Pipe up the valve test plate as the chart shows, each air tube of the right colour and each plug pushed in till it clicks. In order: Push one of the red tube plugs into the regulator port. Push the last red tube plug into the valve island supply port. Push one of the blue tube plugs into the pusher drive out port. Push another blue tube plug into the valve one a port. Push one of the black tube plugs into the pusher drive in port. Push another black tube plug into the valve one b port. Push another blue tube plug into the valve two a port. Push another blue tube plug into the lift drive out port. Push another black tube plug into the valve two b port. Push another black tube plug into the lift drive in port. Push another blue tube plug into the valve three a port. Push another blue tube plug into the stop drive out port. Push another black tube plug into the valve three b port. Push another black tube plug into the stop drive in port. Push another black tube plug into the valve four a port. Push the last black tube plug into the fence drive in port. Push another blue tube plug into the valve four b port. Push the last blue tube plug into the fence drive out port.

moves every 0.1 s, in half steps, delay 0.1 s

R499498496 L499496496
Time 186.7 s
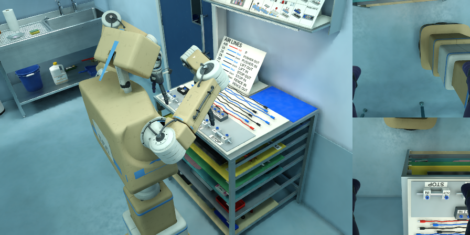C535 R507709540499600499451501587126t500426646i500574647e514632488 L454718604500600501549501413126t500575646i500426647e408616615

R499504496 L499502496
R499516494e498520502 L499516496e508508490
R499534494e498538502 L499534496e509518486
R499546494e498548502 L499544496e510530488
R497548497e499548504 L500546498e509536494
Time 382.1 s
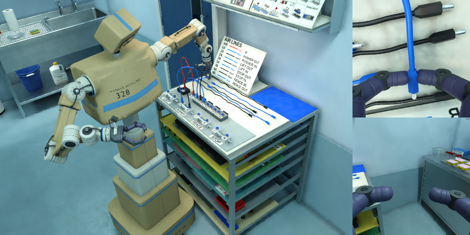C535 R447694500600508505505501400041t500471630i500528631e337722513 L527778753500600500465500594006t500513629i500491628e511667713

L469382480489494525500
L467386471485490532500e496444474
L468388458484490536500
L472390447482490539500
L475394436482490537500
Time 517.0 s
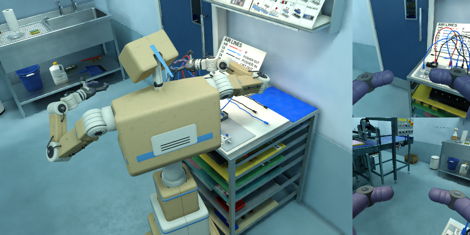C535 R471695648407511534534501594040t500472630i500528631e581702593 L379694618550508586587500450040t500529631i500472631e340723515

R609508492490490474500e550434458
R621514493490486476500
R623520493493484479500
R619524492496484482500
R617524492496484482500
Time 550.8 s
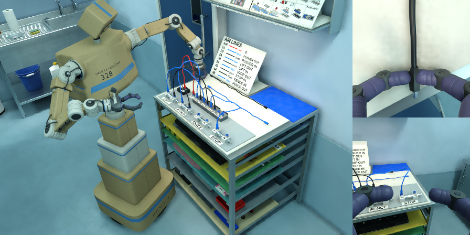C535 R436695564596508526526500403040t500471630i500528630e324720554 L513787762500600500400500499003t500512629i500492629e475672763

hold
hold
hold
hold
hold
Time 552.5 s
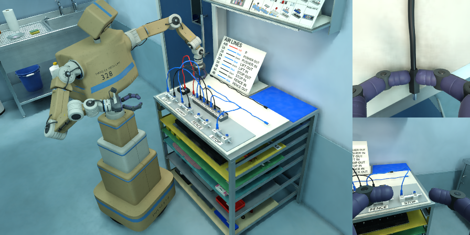C535 R436695564596508526526500403040t500471630i500528630e324720554 L513787762500600500400500499003t500512629i500492629e475672763

Lt500491495i500514492
hold
hold
hold
L498486498
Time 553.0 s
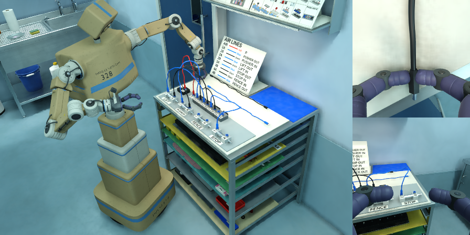C535 R436695564596508526526500403040t500471630i500528630e324720554 L513787762500600500400500499003t500512629i500492630e475672763

L498474498498498500500t500489493i500517489
L497452497494494499500t500488493i500518488
L495432495487490499500i500519488
L498406484479486499500
L500386473473484498500
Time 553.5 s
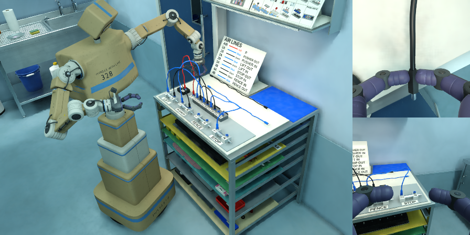C535 R436695564596508526526500403040t500471630i500528630e324720554 L513778761501600495400501495004t500512630i500491630e471666769

L502378463471484498500e453456539
L503380456469486497500e459458528
L502382452467492497500
L503382450464500496500
L507382447462512496500
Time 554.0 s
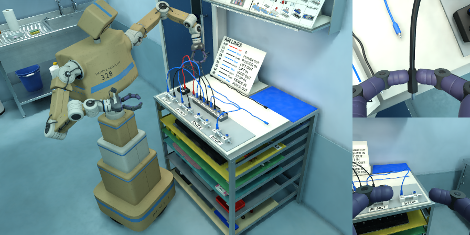C535 R436695564596508526526500403040t500471630i500528630e324720554 L515745748507593465401501483005t500513630i500491631e458656780

L511386448460522497500
L514388444456526497500
L517392439456524497500
L519398428454516498500
L519410420453504500500
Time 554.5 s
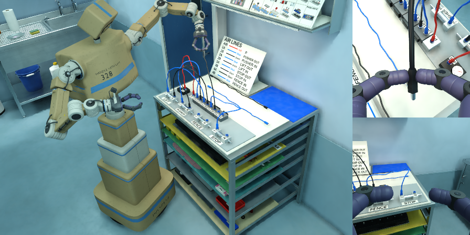C535 R436695564596508526526500403040t500471630i500528630e324720554 L519715731500574433400501501006t500513630i500491631e457651778

L519428422454486498500
L518448433458470497500
L513466458467468497500
L503482467481482498500
L493488461489492496500e521592485
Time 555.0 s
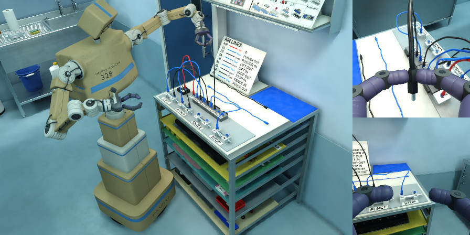C535 R436695565596508526526500403040t500471630i500528630e324720554 L525700714515546413401500483006t500513630i500491631e457670785

L494492473491488496500e513590487
L495496489489484498500
L495490487489482498500
L498488474485472495500e485588487
L502490465480460492500e468602487
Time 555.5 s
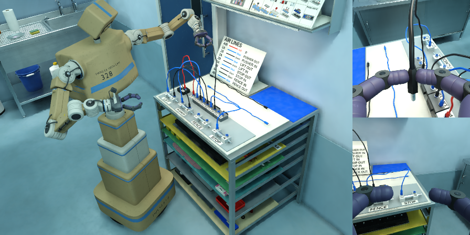C535 R436695564596508526526500403040t500471630i500528630e324720554 L525698707528538412405500470006t500513630i500491631e460693781

L500492471481462490500e465586489
L498492480484470491500e471564488
L496496491491482496500
L497496497
hold
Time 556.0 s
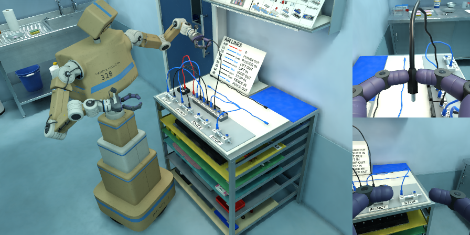C535 R436695564596508526526500403040t500471630i500528630e324720554 L527697702553525419416500446006t500513630i500491631e452712779

hold
hold
hold
B501499501
B503495503
B506491505
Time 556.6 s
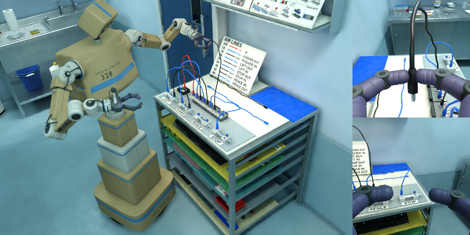C535 R436695564596508526526500403040t500471630i500528630e325720554 L527697702553525419416500446006t500513630i500491631e452712778

B509486507
B512482510
B515478513
B517474515
B519470517
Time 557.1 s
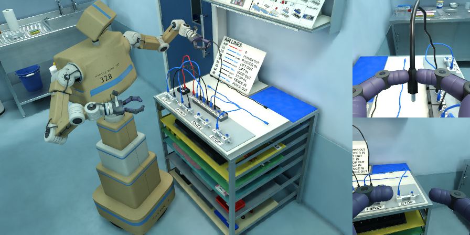C535 R439695557595508529529500404040t500471630i500528630e328720543 L526697697555525420418500443006t500513630i500491631e449712771

B522467519
B525464521
B528459523
B529457524
B532453527
